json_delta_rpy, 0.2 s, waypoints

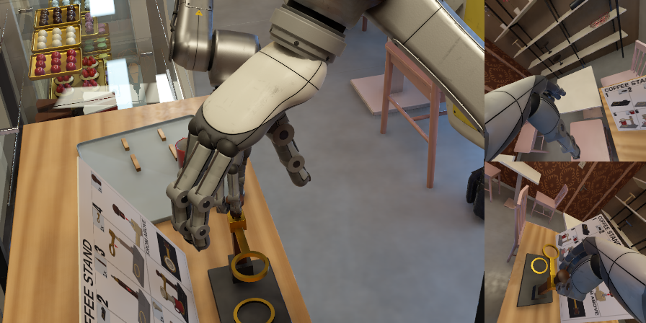R 475 -245 196, 0 0 -100, 77 64 0, 26, tips 15 29 134, 25 71 136, 6 71 135, -11 44 66. L 663 93 506, 0 0 -100, -100 0 0, 104, tips 9 10 133, 25 -112 135, 7 -113 135, -11 -113 131. Base. Camera 921 519 899, -42 -69 -58, -83 56 -7

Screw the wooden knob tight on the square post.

{"right": {"position": {"x": 0.0, "y": -0.1, "z": -0.1}, "grip": 0.34, "thumb": {"thumb_x": -1.0, "thumb_y": -5.0, "thumb_z": 0.0}, "index": {"index_x": 0.0, "index_y": 6.0, "index_z": 0.0}, "middle": {"middle_x": 0.2, "middle_y": 4.6, "middle_z": -0.1}, "ring": {"ring_x": 0.0, "ring_y": 0.0, "ring_z": 3.0}}, "left": {"position": {"x": 0.1, "y": 0.0, "z": -0.1}}}
